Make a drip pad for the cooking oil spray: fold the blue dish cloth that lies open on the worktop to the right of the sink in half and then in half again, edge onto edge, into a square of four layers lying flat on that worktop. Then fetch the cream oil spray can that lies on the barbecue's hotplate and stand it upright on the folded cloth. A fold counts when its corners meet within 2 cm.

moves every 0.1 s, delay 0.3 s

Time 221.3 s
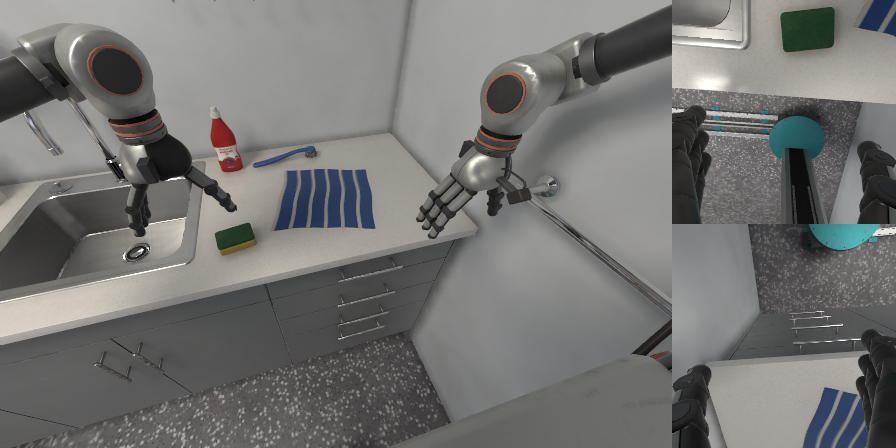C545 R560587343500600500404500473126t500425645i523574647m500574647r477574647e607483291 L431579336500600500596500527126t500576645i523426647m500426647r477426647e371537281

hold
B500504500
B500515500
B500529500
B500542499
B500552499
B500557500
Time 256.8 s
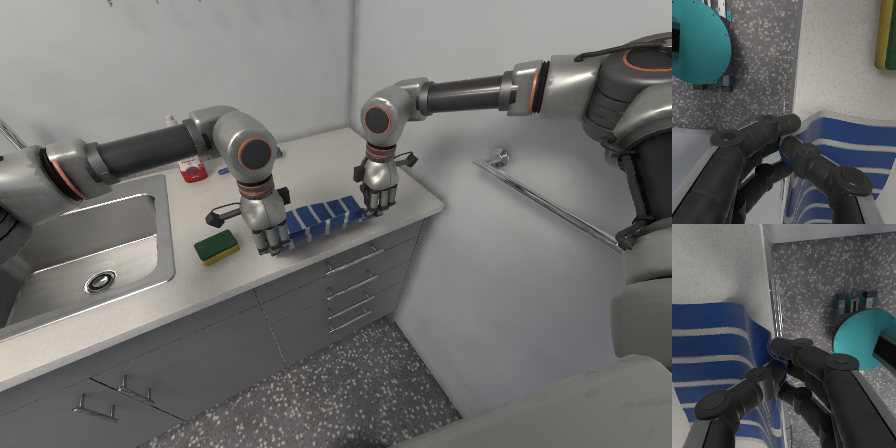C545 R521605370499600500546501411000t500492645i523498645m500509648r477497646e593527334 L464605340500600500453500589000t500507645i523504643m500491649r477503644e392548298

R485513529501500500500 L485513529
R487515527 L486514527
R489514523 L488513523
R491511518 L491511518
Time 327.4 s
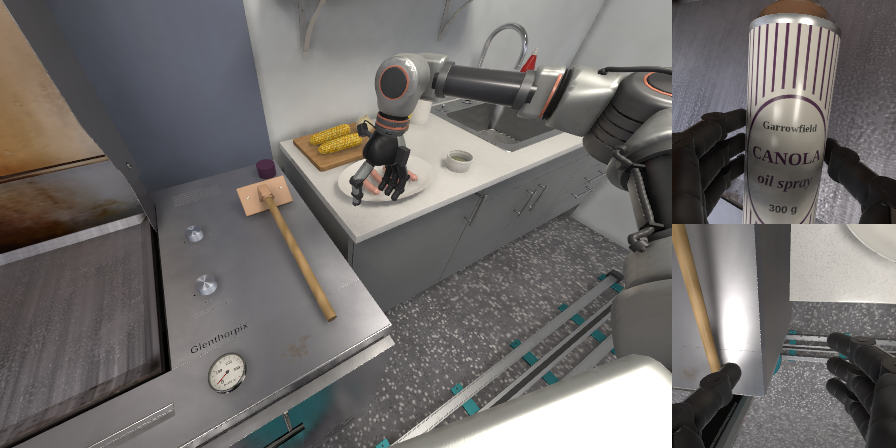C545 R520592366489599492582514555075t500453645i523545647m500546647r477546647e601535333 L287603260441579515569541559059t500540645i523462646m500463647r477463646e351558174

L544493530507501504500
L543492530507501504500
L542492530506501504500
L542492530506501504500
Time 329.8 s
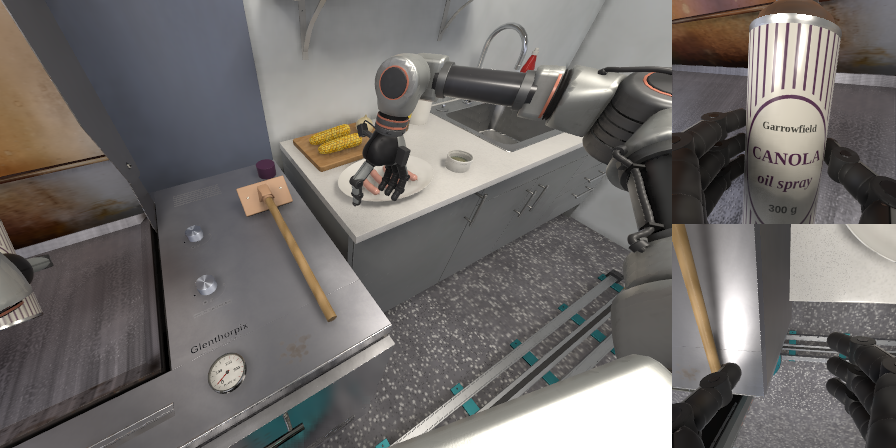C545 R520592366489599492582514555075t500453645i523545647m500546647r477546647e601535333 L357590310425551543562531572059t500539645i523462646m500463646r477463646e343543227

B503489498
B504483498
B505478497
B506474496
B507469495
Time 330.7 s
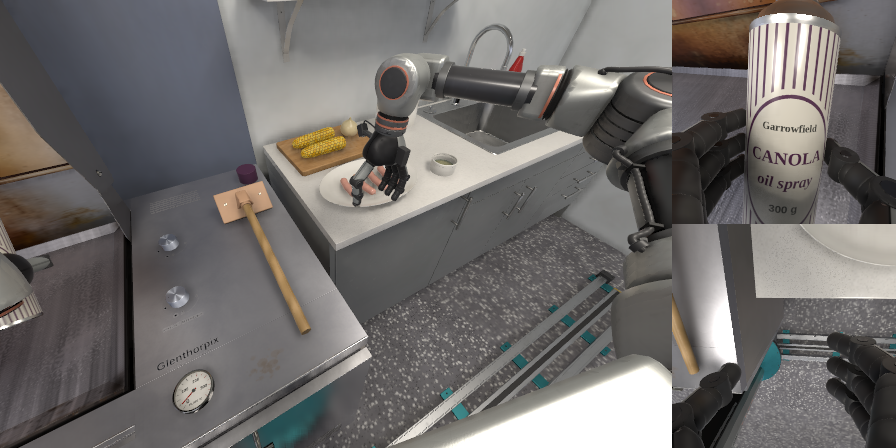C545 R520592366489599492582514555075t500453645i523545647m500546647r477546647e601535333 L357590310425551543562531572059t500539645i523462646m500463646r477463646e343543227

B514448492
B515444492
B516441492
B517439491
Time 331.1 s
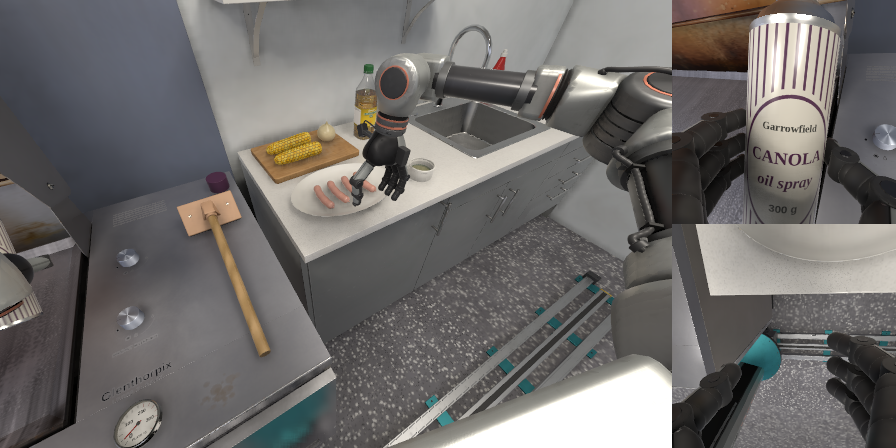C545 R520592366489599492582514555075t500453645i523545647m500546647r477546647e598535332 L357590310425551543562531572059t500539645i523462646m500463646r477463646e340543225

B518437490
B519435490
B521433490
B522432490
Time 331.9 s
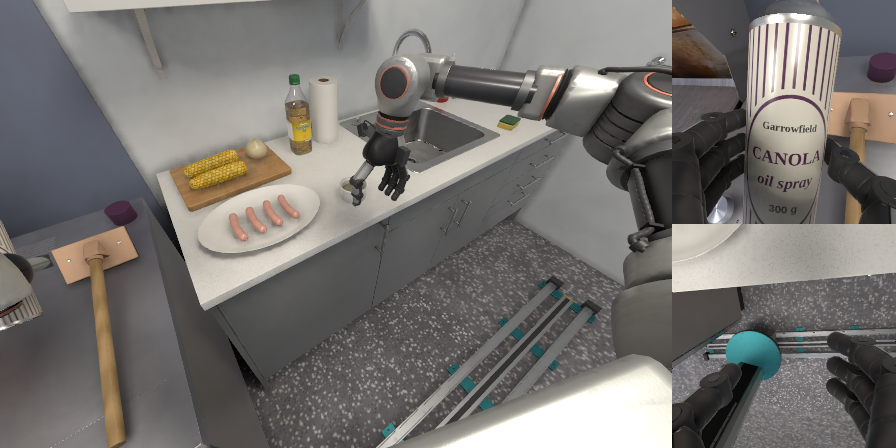C545 R520592366489599492582514555075t500453645i523545647m500546647r477546647e601535333 L357590310425551543562531572059t500539645i523462646m500463646r477463646e343543227

B525433489
B524434489
B524436490
B524438491
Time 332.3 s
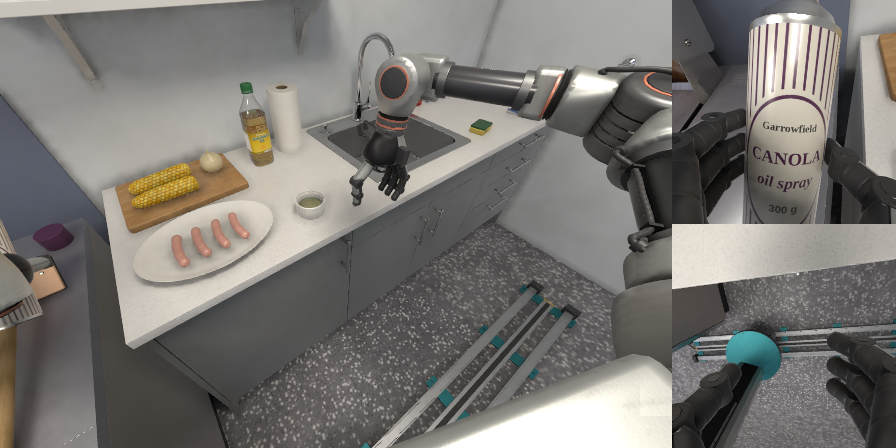C545 R520592366489599492582514555075t500453645i523545647m500546647r477546647e597535331 L357590310425551543562531572059t500539645i523462646m500463646r477463646e339543224

B523440491
B524443491
B523446491
B521449492
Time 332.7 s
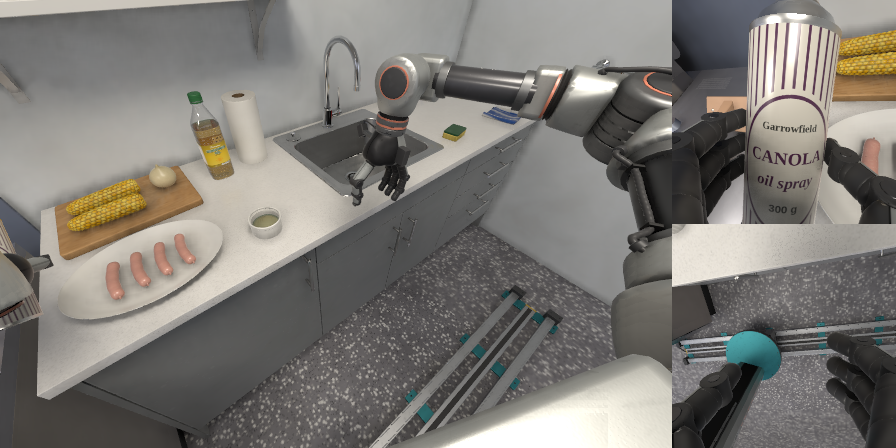C545 R520592366489599492582514555075t500453645i523545647m500546647r477546647e597535331 L357590310425551543562532572059t500539645i523462646m500463646r477463646e339543224

B520453493
L500499498501500500500 B519457493
B517461494
B515466495
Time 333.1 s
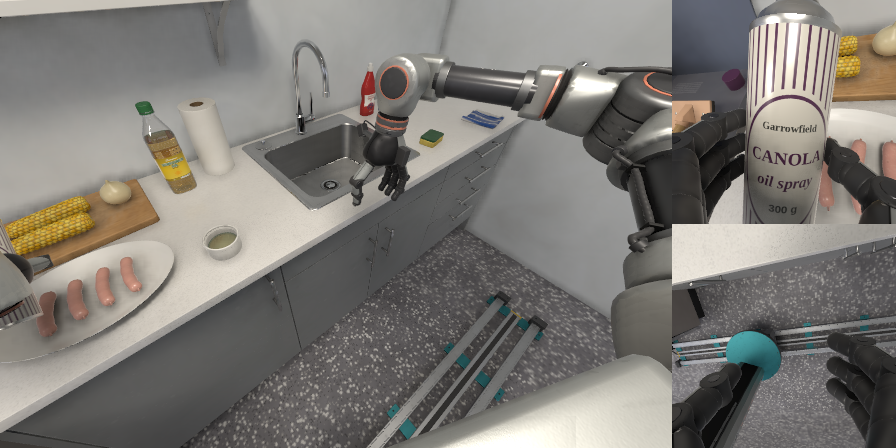C545 R520592366489599492582514555075t500453645i523545647m500546647r477546647e601535332 L357590310425551543562532572059t500539645i523462646m500463646r477463646e342543227

B514470495
B512474495
B509479497
B507484498
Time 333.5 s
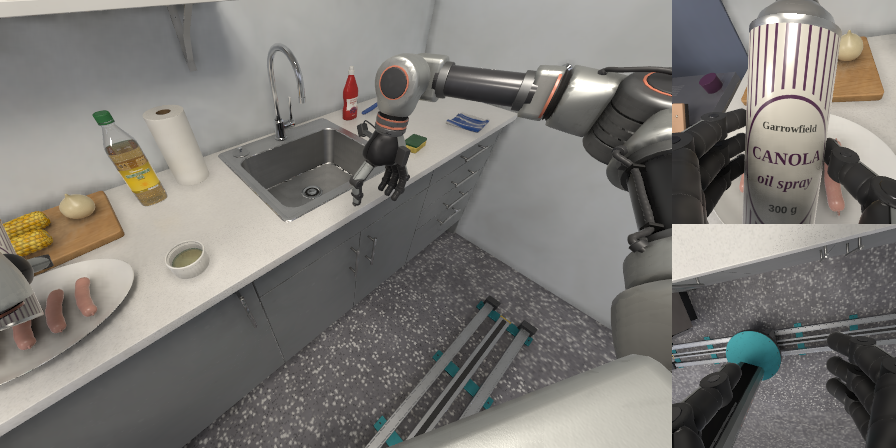C545 R520592366488599492582514555075t500453645i523545647m500546647r477546647e599535331 L356590310425550543562531572059t500539645i523462646m500463646r477463646e341543225

B506489498
B503494499
B501497500
B502496499
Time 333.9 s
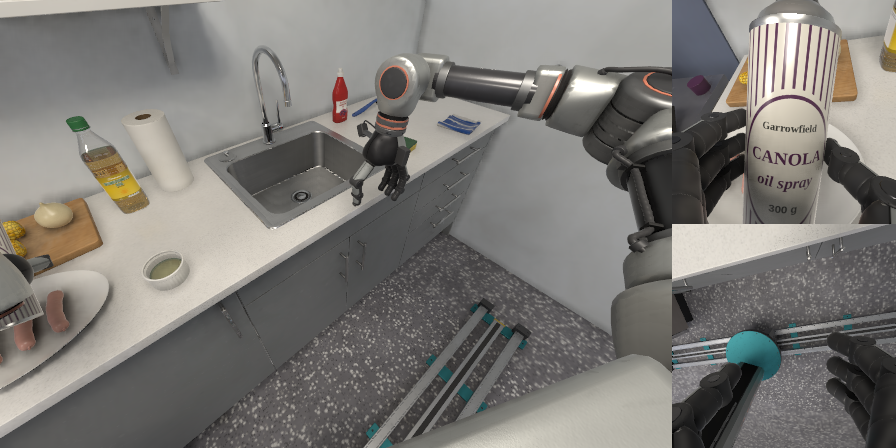C545 R520592366488599492582514555075t500453645i523545647m500546647r477546647e600535333 L356590310425550543562531572059t500539645i523462646m500463646r477463646e342543227

B504492498
B506486498
B509481497
B512476496
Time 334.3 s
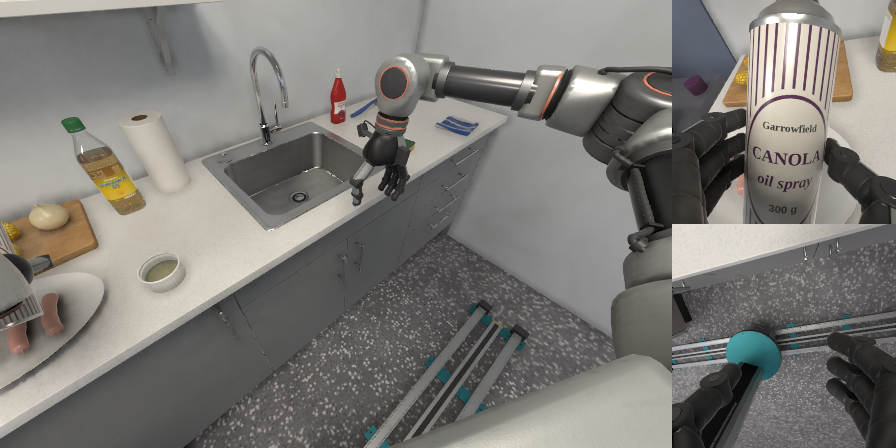C545 R520592366489599492582514555075t500453645i523545647m500546647r477546647e601535333 L357590310425550543562531572059t500539645i523462646m500463646r477463646e343544227

B513472495
B516468495
B518464494
B520459493
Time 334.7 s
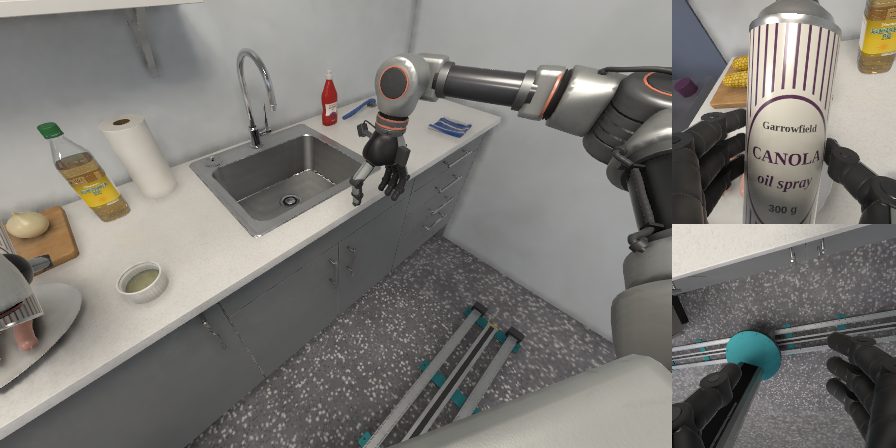C545 R520592366489599492582514555075t500453645i523545647m500546647r477546647e599535332 L357590310425550543562531572059t500539645i523462646m500463646r477463646e341544226

B522456493
B524453492
B526450491
B528447491
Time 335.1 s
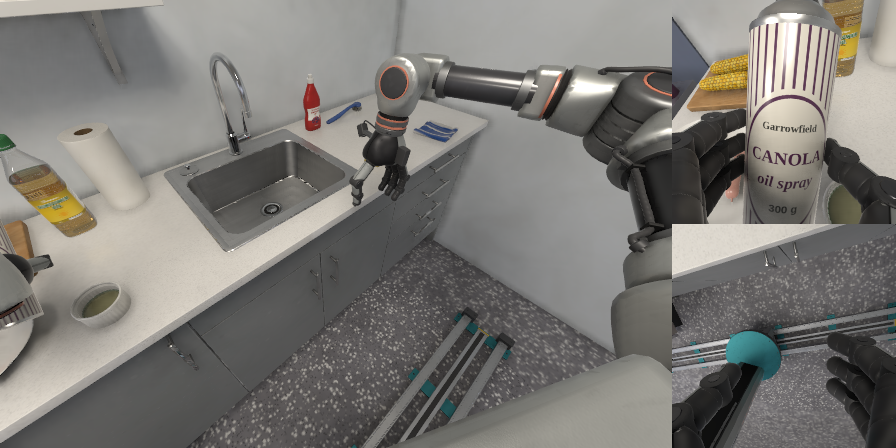C545 R520592366489599492582514555075t500453645i523545647m500546647r477546647e601535333 L357590310425550543562531572059t500539645i523462646m500463646r477463646e343544227

B530444491
B531442490
B533440490
B534439490
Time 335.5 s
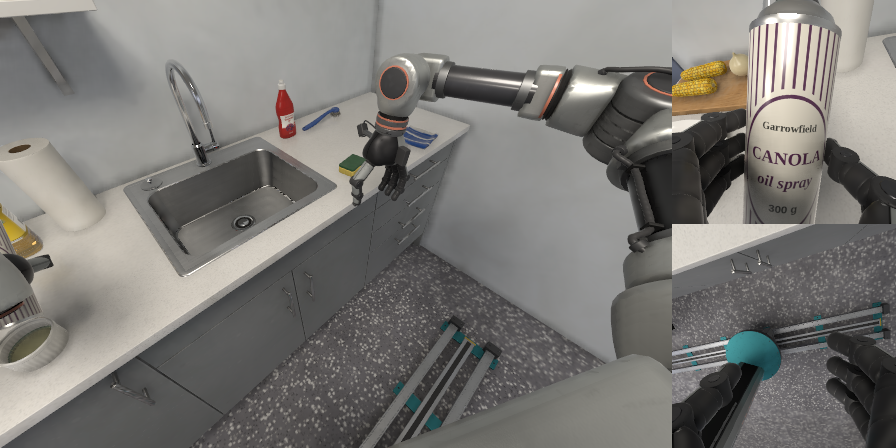C545 R520592366489599492582514555075t500453645i523545647m500546647r477546647e598535331 L357590310425550543562531572059t500539645i523462646m500463646r477463646e340544224

B535439490
B537439489
L500499500 B537437489
B537437489
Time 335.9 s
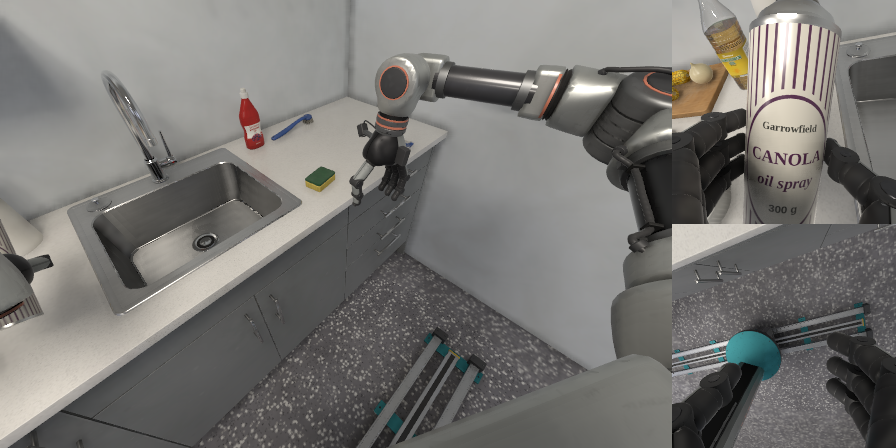C545 R520592366489599492582514555075t500453645i523545647m500546647r477546647e598535330 L357590310425550543562531572059t500539645i523462646m500463646r477463646e340543224

B538439489
B538440489
B538441490
B538442490
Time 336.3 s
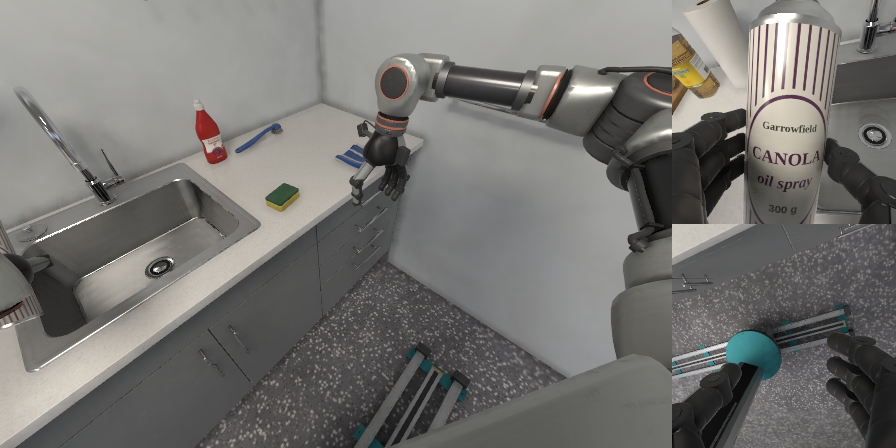C545 R520592366489599492582514555075t500453645i523545647m500546647r477546647e597535330 L357590310425550543562531572059t500539645i523462646m500463646r477463646e340543223

B537444490
B536447490
B535449491
B533452491
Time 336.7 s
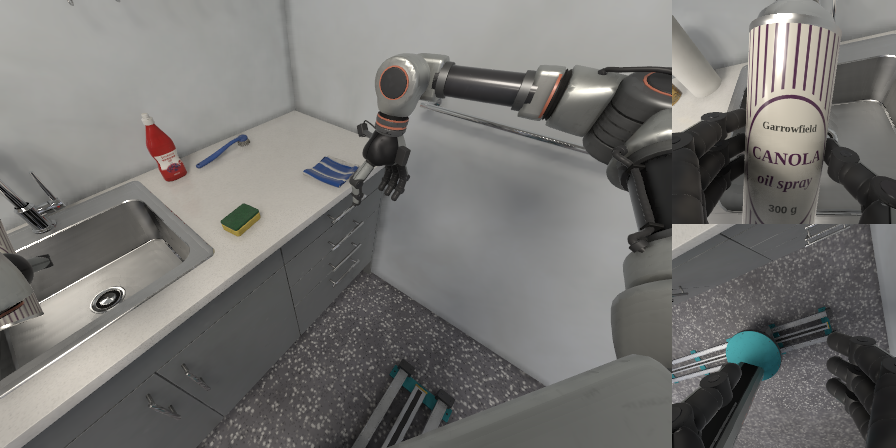C545 R520592366489599492582514555075t500453645i523545647m500546647r477546647e598535330 L357590310425550543562531572059t500539645i523462646m500463646r477463646e340543223

B532455492
B530458492
B528462493
B526466494
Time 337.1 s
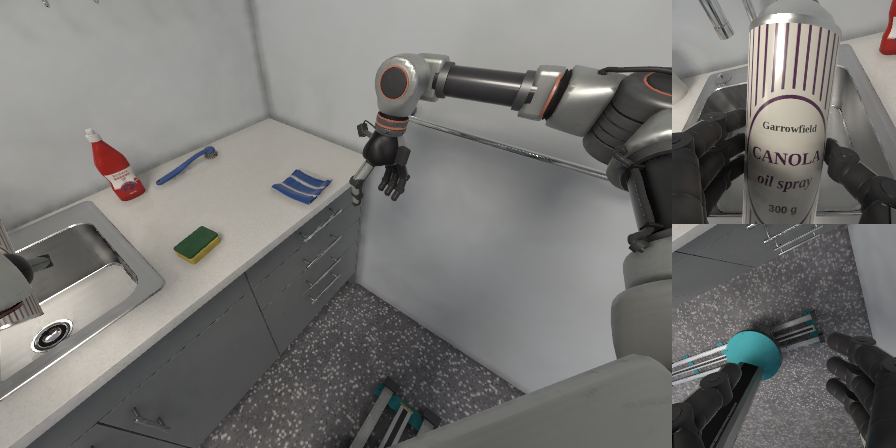C545 R520592366489599492582514555075t500453645i523545647m500546647r477546647e598535331 L357590310425550543562531572059t500539645i523462646m500463646r477463646e340543224

B522469494
B520473495
B518478496
B514481497
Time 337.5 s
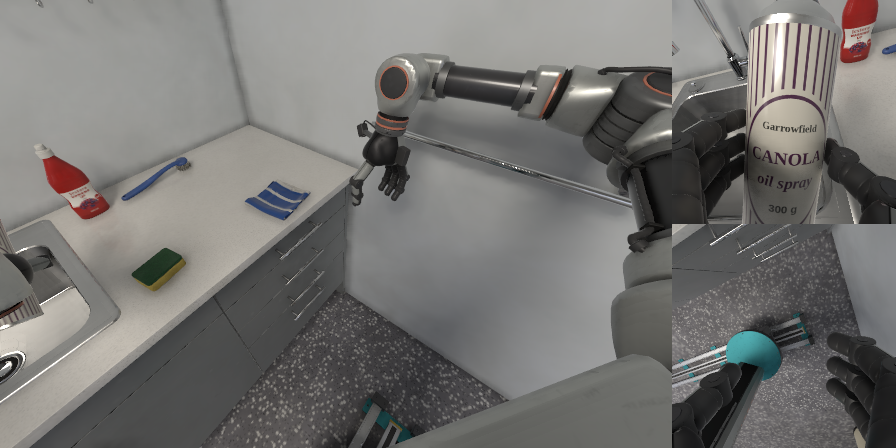C545 R520592366489599492582514555075t500453645i523545647m500546647r477546647e599535331 L357590310425550543562531572059t500539645i523462646m500463646r477463646e341543225

B510486497
B508491498
B504494499
hold
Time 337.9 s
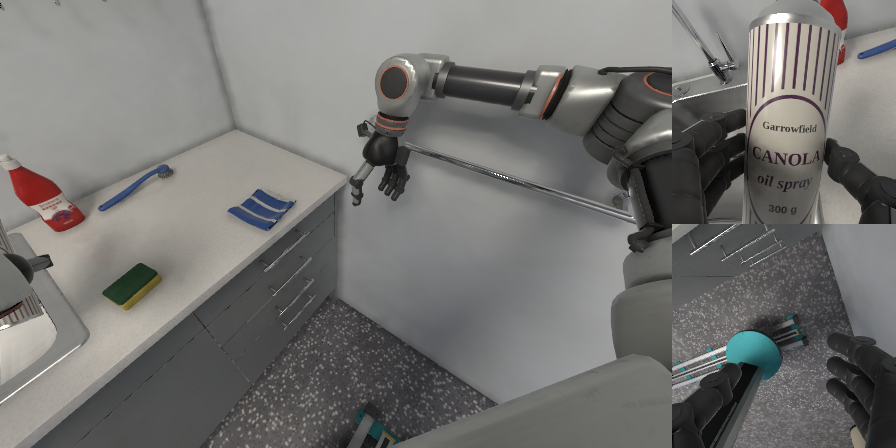C545 R520592366489599492582514555075t500453645i523545647m500546647r477546647e600535332 L357590310425550543562531572059t500539645i523462646m500463646r477463646e342543226

hold
hold
hold
hold
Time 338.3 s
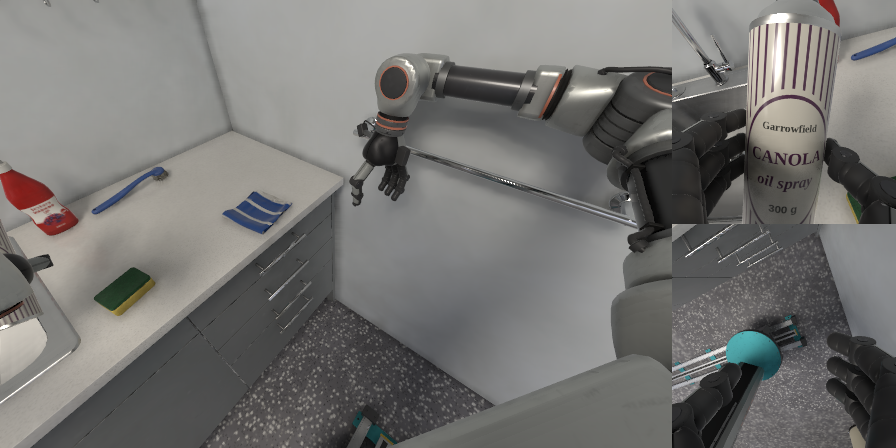C545 R520592366489599492582514555075t500453645i523545647m500546647r477546647e601535333 L357590310425550543562531572059t500539645i523462646m500463646r477463646e342543227

hold
hold
hold
hold
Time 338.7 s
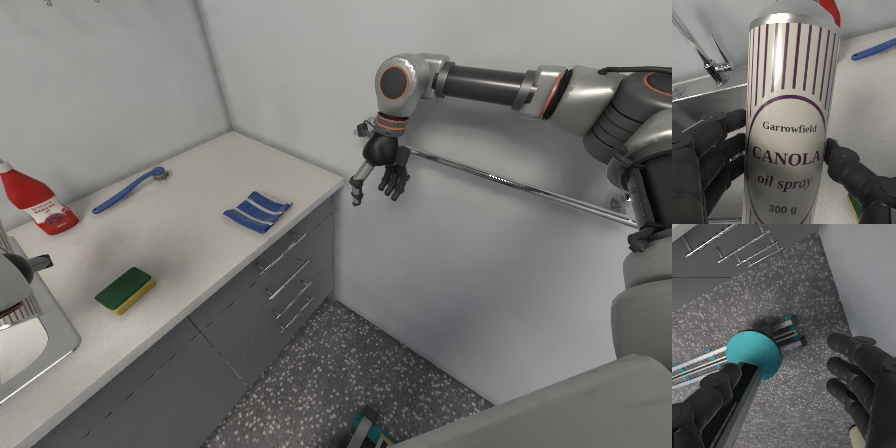C545 R520592366489599492582514555075t500453645i523545647m500546647r477546647e601535333 L357590310425550543562531572059t500539645i523462646m500463646r477463646e343543227

L508500508502501501500
L518500518504502502500
L527500527507502503500
L533501533508503503500
L536502537509504503500e519498553
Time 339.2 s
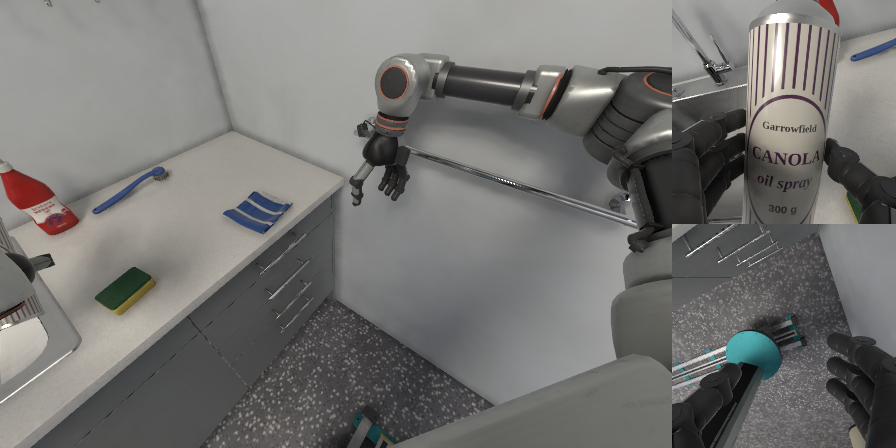C545 R520592366489599492582514555075t500453645i523545647m500546647r477546647e601535333 L357590310425550543562531572059t500539645i523462646m500463646r477463646e343543229

L537502537510504504500e525489556
L538501536510503504500e533481558
R501500499 L538501536509503503500e538476555
L537501537509504503500e543477551
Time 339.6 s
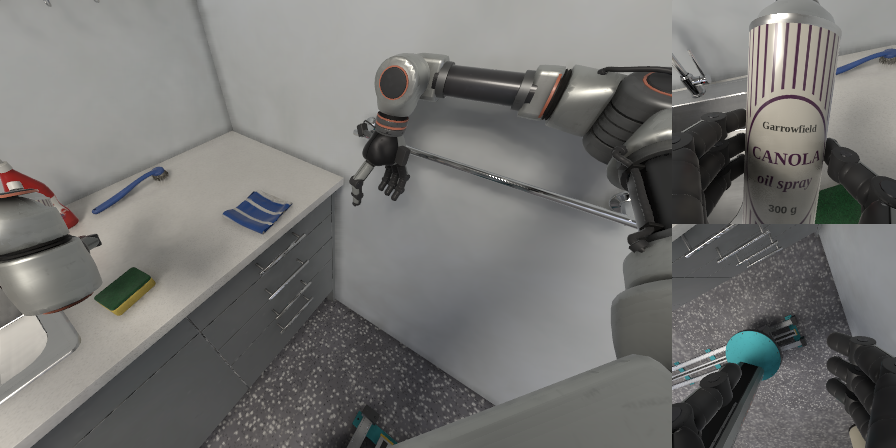C545 R520592366489599492582514555075t500453645i523545647m500546647r477546647e601535333 L371591325425540553564525572059t500539645i523462646m500463646r477463646e349542250

L537501537509504504500e548479548
L537501536509504504500e554481545
L536501536509504504500e556486540
L536501537509504503500e554491534
